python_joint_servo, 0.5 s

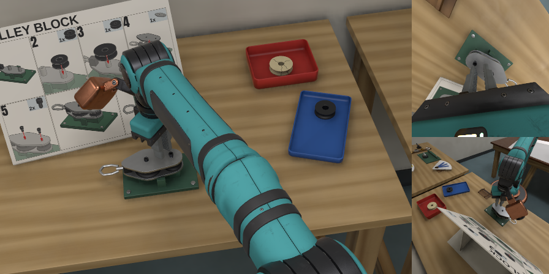R joints 47 11 89 0 79 -32, 547 -521 930, 0 0 -100, 26 96 0, 16. Base. Camera 154 231 1877, 25 -63 -74, -95 -30 -6
arm.servo_j([0.818, 0.199, 1.558, -0.004, 1.381, -0.552])
arm.gripper.move(0.016)
base.move(0.000, 0.000, 0.000)

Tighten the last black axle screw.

arm.servo_j([0.838, 0.194, 1.572, -0.006, 1.373, -1.819])
